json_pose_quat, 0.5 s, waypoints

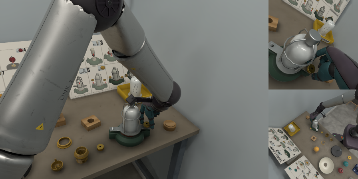R 571 -55 59, 0 0 -100, 78 63 0, 7, tips -2 30 125, 31 60 126, 7 44 70, -10 41 62, -21 40 57. Camera 6 -278 558, 77 39 -50, 48 -87 6
{"arm": {"position": [0.571, -0.055, 0.059], "rotation": [0.001, -0.430, -0.903, -0.001], "gripper": 0.007, "thumb": [-0.002, 0.030, 0.125], "index": [0.031, 0.060, 0.126], "middle": [0.007, 0.044, 0.070], "ring": [-0.010, 0.041, 0.062], "little": [-0.021, 0.040, 0.057]}}

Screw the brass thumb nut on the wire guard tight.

{"arm": {"gripper": 0.000, "thumb": [0.010, 0.038, 0.124], "index": [0.024, 0.051, 0.123], "ring": [-0.010, 0.041, 0.061]}}
